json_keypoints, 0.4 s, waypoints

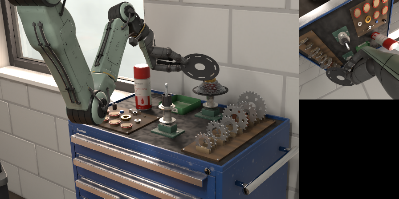R 599 237 236, 83 -48 -29, 3 55 -83, 0, tips 19 47 148, 31 61 150, 4 62 149, -14 52 67. Base. Camera -190 -1109 656, 42 85 -33, 89 -46 -5
{"arm": {"points": [499.5, 294.4, 270.6, 598.8, 231.5, 244.5, 599.5, 242.5, 227.9], "thumb": [18.7, 47.0, 147.8], "index": [31.4, 60.5, 149.5], "middle": [3.8, 62.3, 148.7], "ring": [-14.2, 52.0, 67.3]}, "base": [0.0, 0.0, 0.000]}

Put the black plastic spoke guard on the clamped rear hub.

{"arm": {"points": [416.9, 286.0, 221.1, 531.6, 249.4, 220.6, 531.3, 254.0, 201.2], "thumb": [17.9, 82.6, 129.8], "index": [24.5, 39.6, 138.5], "middle": [6.2, 48.8, 141.2], "ring": [-14.2, 52.1, 67.3]}}
